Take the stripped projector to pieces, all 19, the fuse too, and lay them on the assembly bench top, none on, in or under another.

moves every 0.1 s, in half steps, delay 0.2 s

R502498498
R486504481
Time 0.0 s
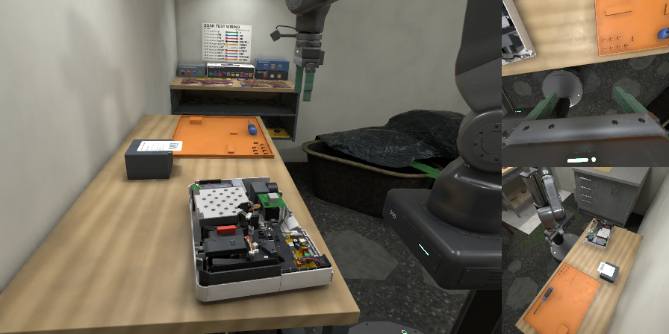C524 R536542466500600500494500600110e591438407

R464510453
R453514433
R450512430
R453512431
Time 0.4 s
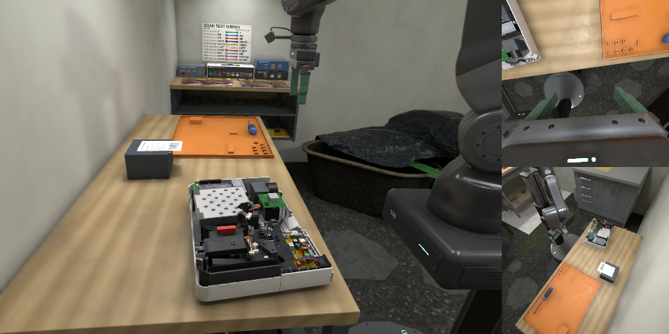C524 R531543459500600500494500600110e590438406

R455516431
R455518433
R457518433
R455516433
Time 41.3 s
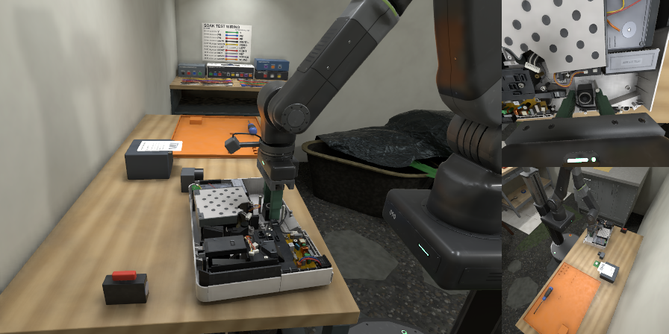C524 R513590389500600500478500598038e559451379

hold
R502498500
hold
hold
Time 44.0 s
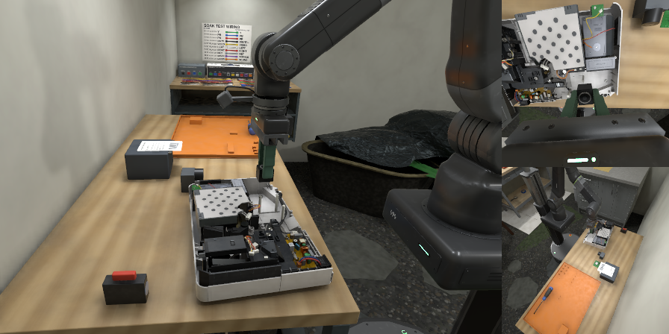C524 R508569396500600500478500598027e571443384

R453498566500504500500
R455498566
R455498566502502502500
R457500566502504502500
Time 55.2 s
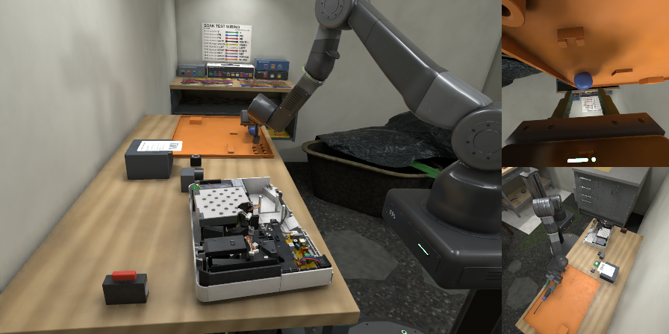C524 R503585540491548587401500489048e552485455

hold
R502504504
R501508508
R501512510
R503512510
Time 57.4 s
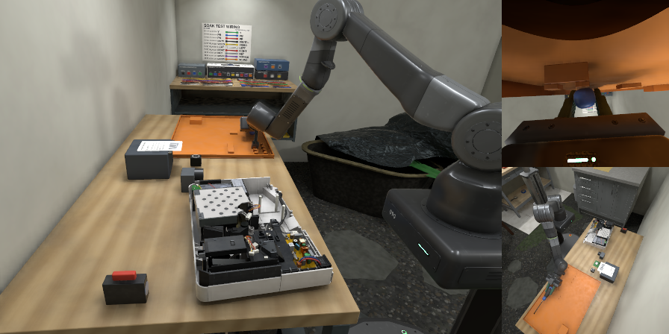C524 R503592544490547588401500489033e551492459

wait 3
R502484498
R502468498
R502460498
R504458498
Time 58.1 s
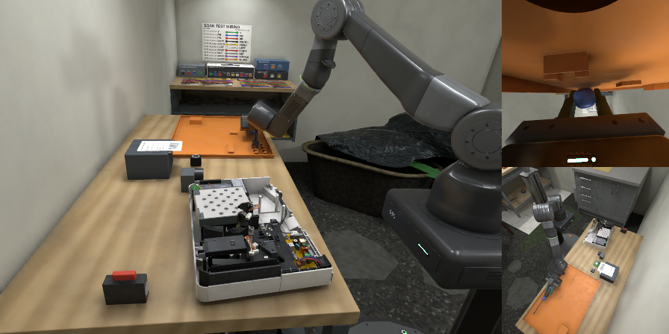C524 R503590544490547588401500489033e552491459

R503454486
R502448474
R501448466
R499450462500502500500
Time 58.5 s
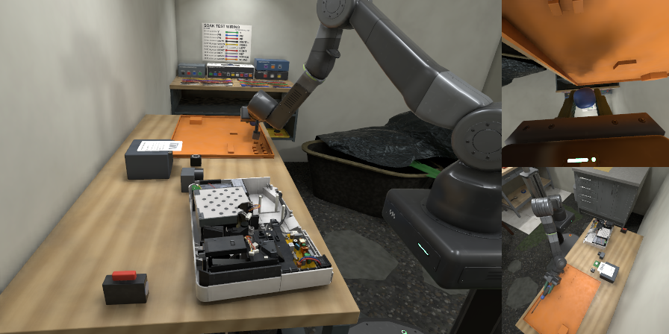C524 R503581542490547588401500489033e554484455

R488454445492508501500
R478456429482514505500
R476456422476518506500
R478456423476520506500
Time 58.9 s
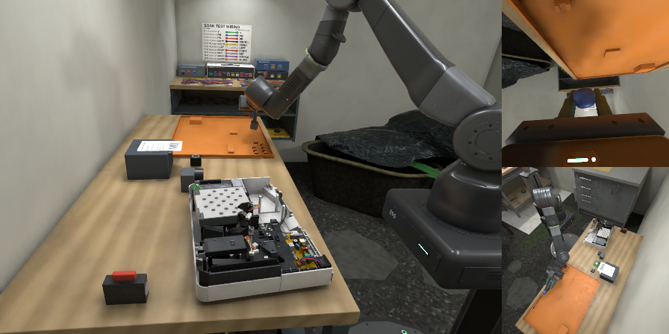C524 R501571532493551586400498493033e554475447

R478460423476520506500
R478462423476518506500
R476462428476518506500
R477462432477520508500
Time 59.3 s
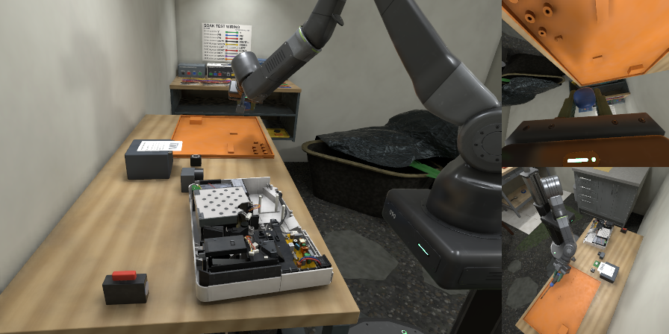C524 R496562516502566576400494508033e551467432

R479462435477520508500
R481462437476518506500
R481462437476518506500
R483464437476518506500
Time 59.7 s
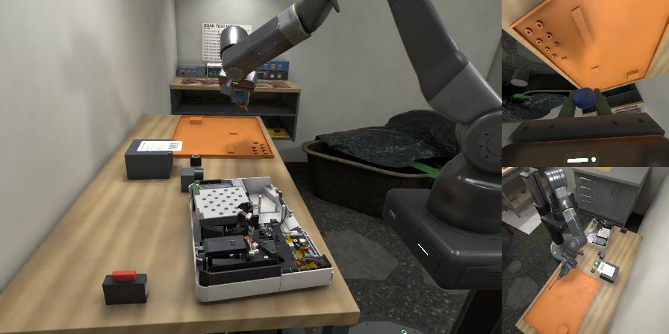C524 R492555503507577564403491521033e551462422

R485464439476518506500
R486466443476518506500
R484468445476518506500
R486470447477518508500
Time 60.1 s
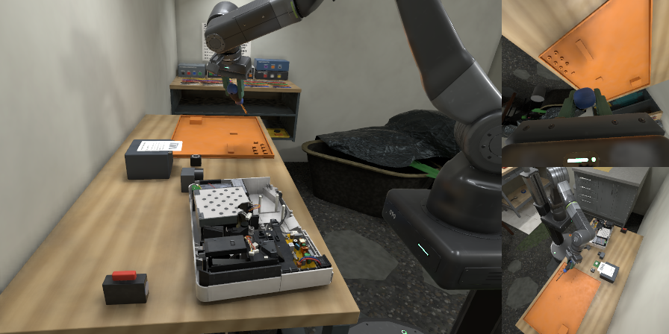C524 R487547488511588546407492537033e552459416

R488470445477518508500
R490470447476518506500
R492470448476518506500
R496472448479520508500
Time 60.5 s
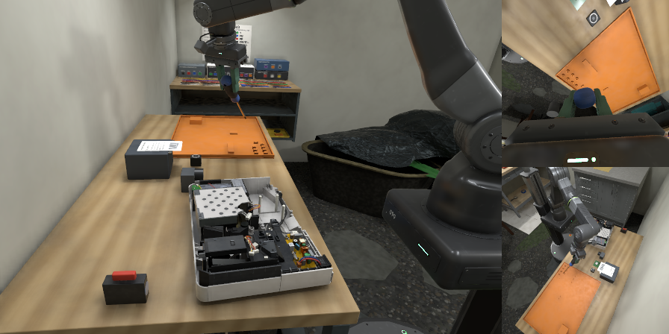C524 R484542478511595530413495549033e553458414

R503476438485518509500
R512482427489516511500
R518484420491516513500
R518484418491516513500
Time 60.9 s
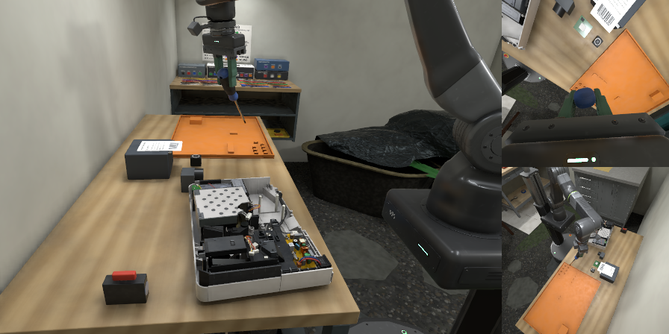C524 R483536464508599512422499562033e555456412

R518484422491518513500
R520486424493516513500
R520488422493516513500
R520490418491516513500
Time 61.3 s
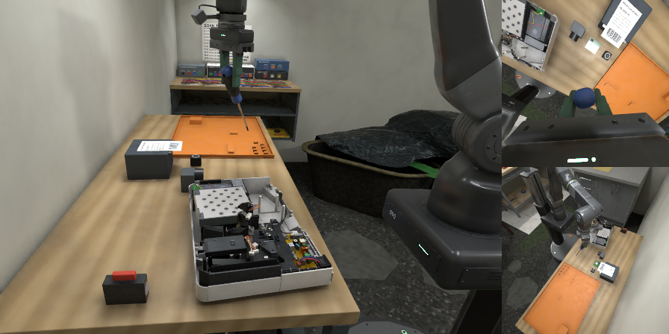C524 R487533448501600506429496571033e565448404

R522492420491516513500
R524490424491516513500
R524490424491516513500
R522490420491516513500
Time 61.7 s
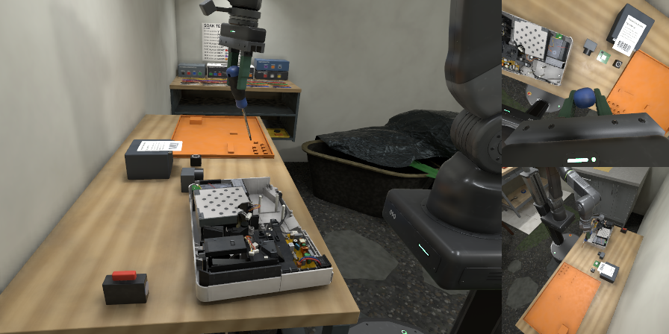C524 R491531429490599500440494580033e576441397

R524492420493516513500
R526492420493516513500
R528490420491516513500
R528490420491516513500
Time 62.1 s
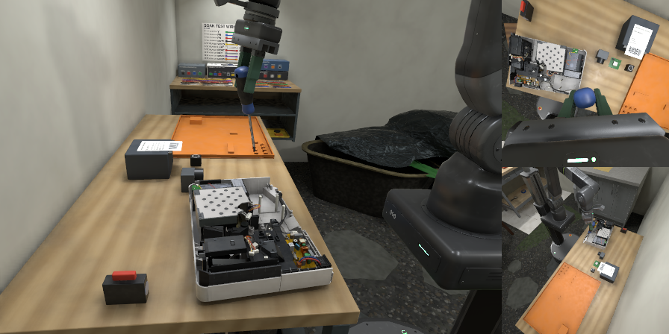C524 R496530412480598496452493587033e589437392

R528492422491516513500
R528494420491516513500
R528494418491516513500
R526494416491514513500
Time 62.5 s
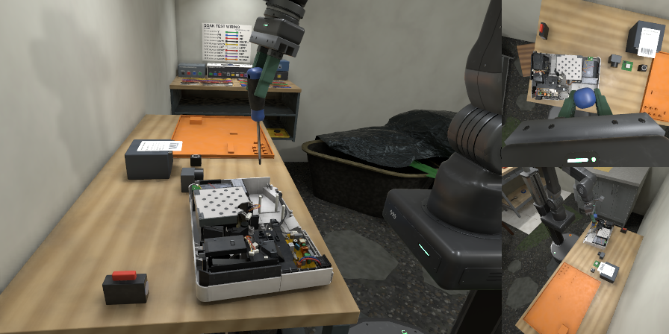C524 R502528394470595493464495593033e602434388

R526494418491514513500
R526498422491514511500
R519510436494510506500
R508520449
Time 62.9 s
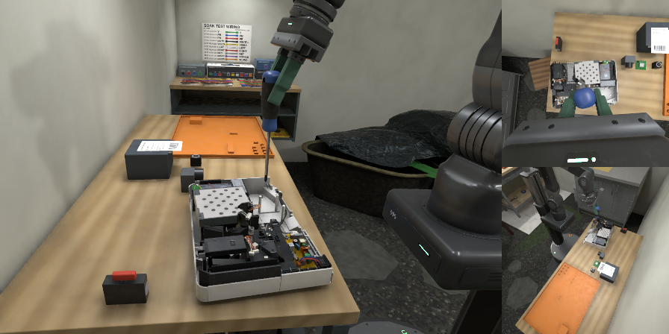C524 R507527378461592492474498597033e613433388

R502526454
R505528458
R504528474
R503528492
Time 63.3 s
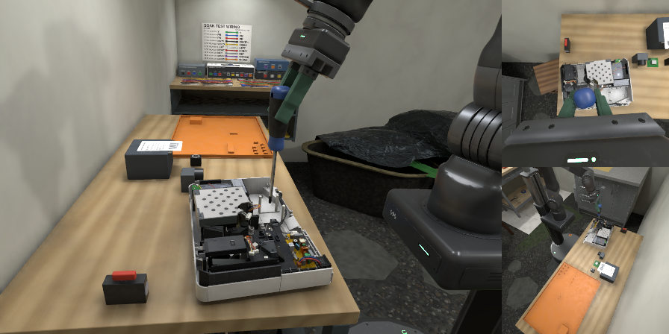C524 R510531366458590492478499598033e613433387

R502528500
R502528500
R500528500
R500526502
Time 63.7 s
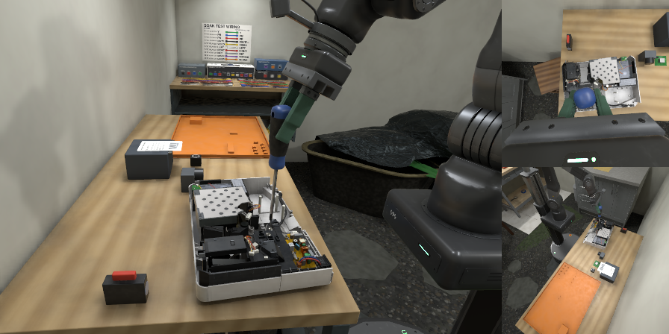C524 R511539362458590491478499598033e609433385

R500516502
hold
hold
hold
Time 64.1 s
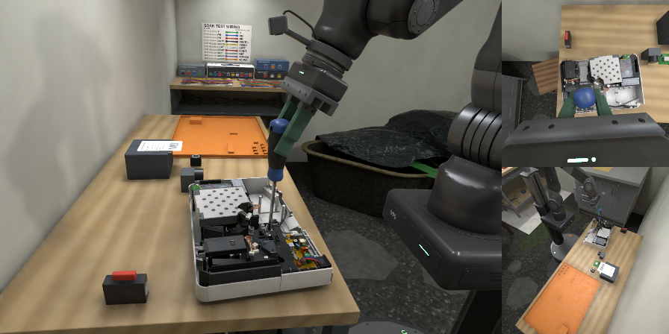C524 R510543362458590491478499598033e606434383

hold
hold
R500500502
R500500504
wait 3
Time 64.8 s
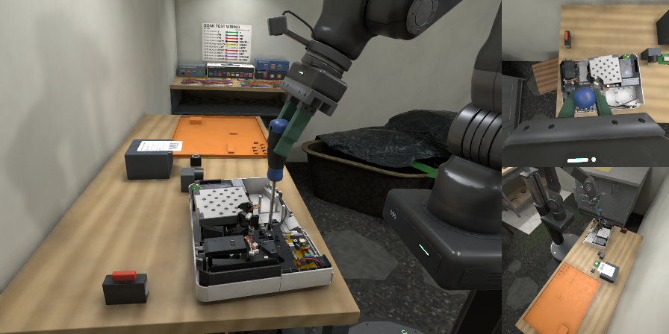C524 R510543363458590491478499598033e606434383

R498500500500506500500
R498500498500514500500
R498502498500518498500
R498502502500518498500
R498500502500518498500
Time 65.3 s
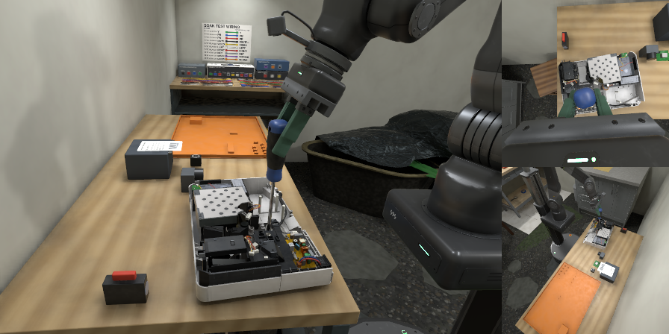C524 R510543362458590493483499599033e605434383

R500500500500518498500
R500500500
hold
hold
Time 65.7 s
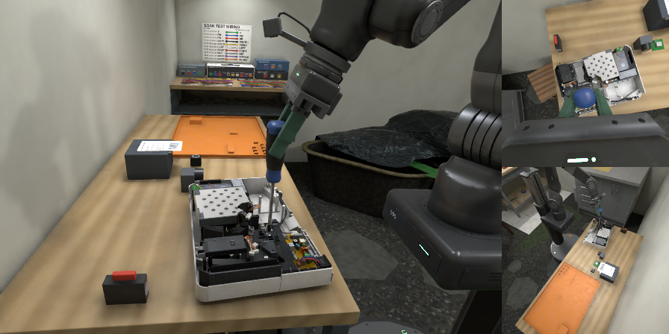C524 R509544362459591500498500600033e603434382

R500502502
R500506502
R500506502
R498506500
R500506500
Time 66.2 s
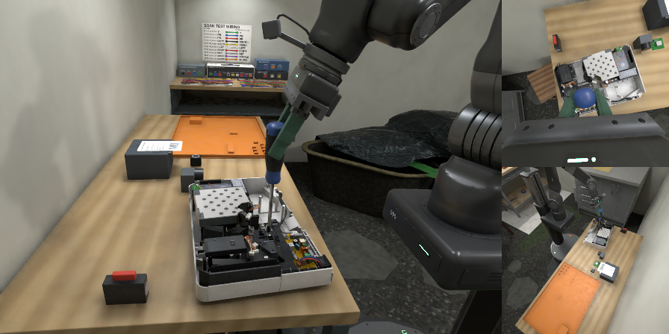C524 R509545363459591500498500600033e603434381

R500506500
hold
hold
R500504502500502500508
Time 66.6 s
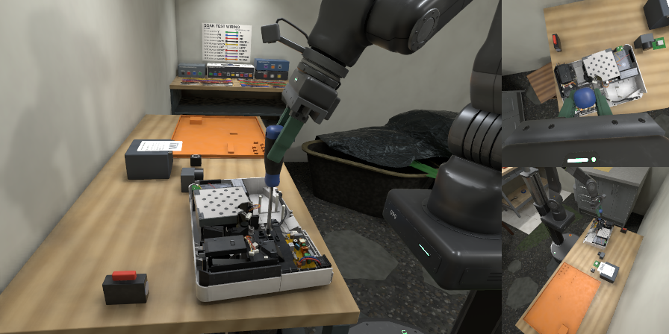C524 R509546362459591499498500600033e602434381

hold
R500504502502500494500
R502504502501500488500
R502504502501500486500
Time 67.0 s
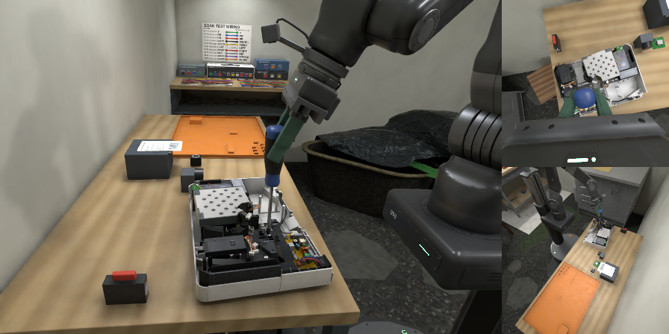C524 R509546362459591500499500600033e602434381

R504502502501500484500
R504502500501500484500
R504502500501500484500
R504502502501500484500
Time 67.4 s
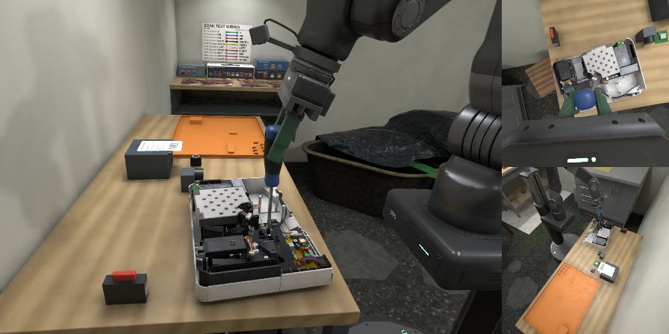C524 R509546362468595500499500600034e599435380

R504502504501500486500
hold
R504502502502500496500
hold
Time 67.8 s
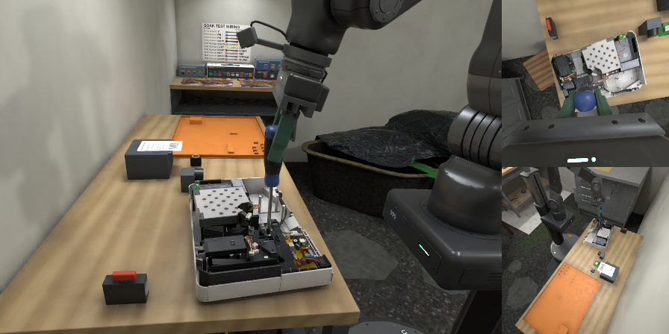C524 R509546362477597500498500600033e596435379

hold
R502502502502500494500
R502502500501500488500
R502502502501500486500
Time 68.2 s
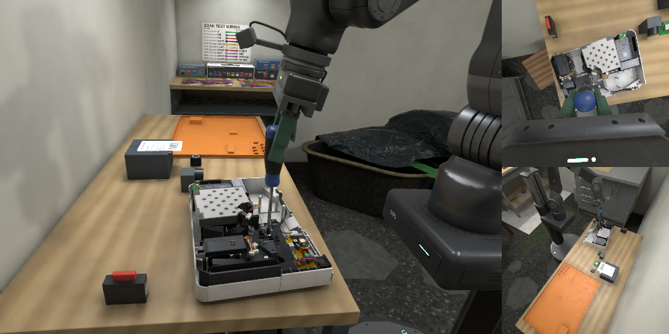C524 R510546363479598500498500600033e596435379

R502502502501500488500
R504502502501500488500
R504502502501500486500
R504504504501500486500
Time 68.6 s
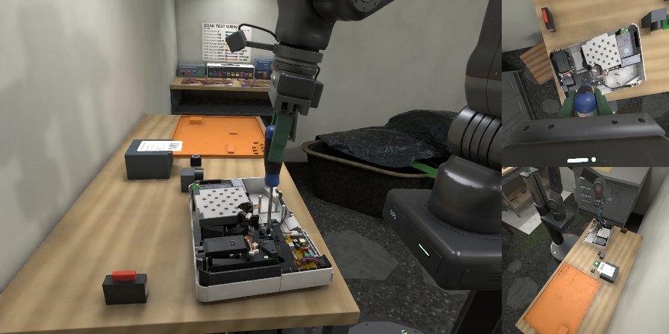C524 R510546362486599500498500600033e593436378

R504504502501500488500
R504504502501500488500
R504504502501500488500
hold
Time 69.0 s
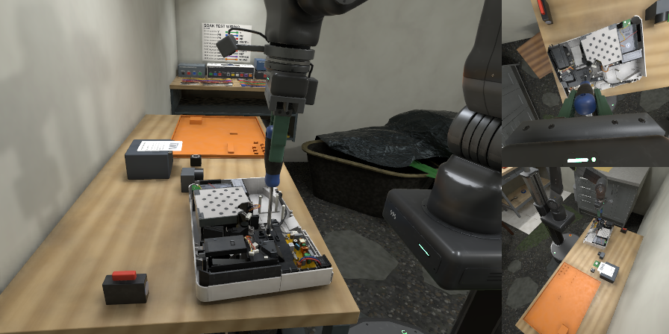C524 R510546362496600500498500600033e589437377

R502504502502500496500
hold
hold
hold
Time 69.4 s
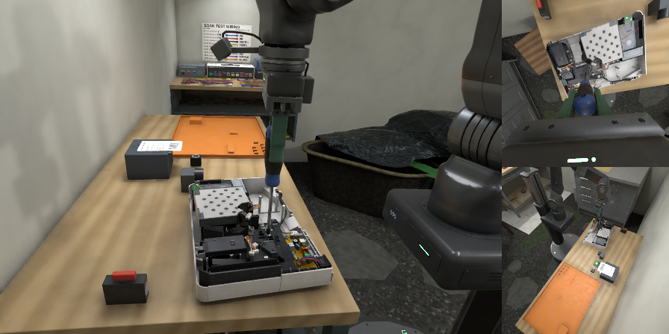C524 R510546362500600500498500600033e587438376

R502504502500502500490
hold
hold
hold
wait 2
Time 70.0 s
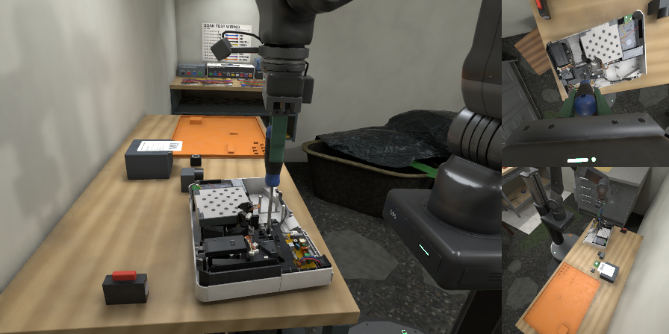C524 R510546363500600500498500600032e587438376

R502504500502472498500
R502504500502442498500
R502502502500432500500
R502502502500430500500
R502502502500428498500
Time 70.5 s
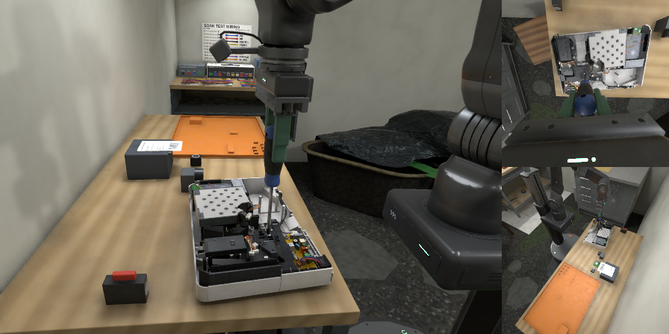C524 R510546362500600501472500596032e587438376

R502502502500428498500
R504502502500430500500
R504502502500430500500
R502502500502430498500
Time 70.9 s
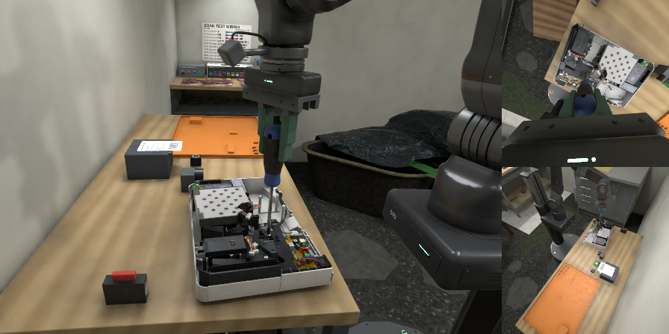C524 R510546363500600500427500568032e587438376

R502502500502432498500
R502502502500432498500
R504502502500430498500
R504502502500430498500
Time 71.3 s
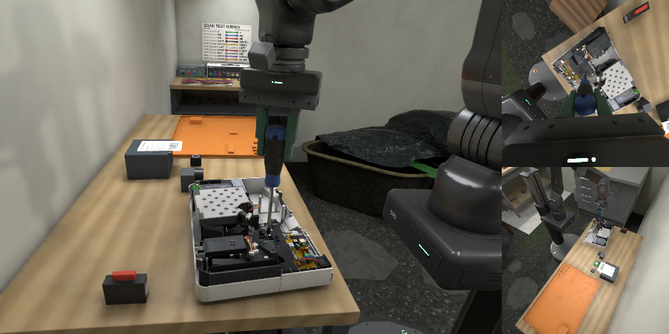C524 R510546362500600501403500523032e587438376

R504502502500430498500
R502502502500430498500
R502502502500432498500
R502502502502432498500
